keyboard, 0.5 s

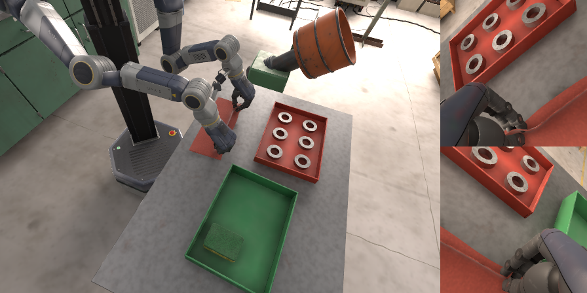R 44 635 443, -16 98 7, 92 18 -36, 0, tips 14 39 125, 25 51 126, 6 50 127, -10 43 56, -22 42 51. L 118 636 643, -16 99 6, -92 -17 36, 0, tips 14 -38 125, 25 -50 125, 7 -50 127, -10 -43 56, -22 -42 51. Camera 1511, 6 82 57, 100 -7 0

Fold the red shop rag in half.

R> z18 thumb -2 -25 5 index 1 19 2 middle 1 22 3 ring 0 -3 7 little 0 -2 8 L> z18 thumb -1 21 4 index 2 -20 2 middle 0 -21 3 ring 0 2 7 little 0 2 7
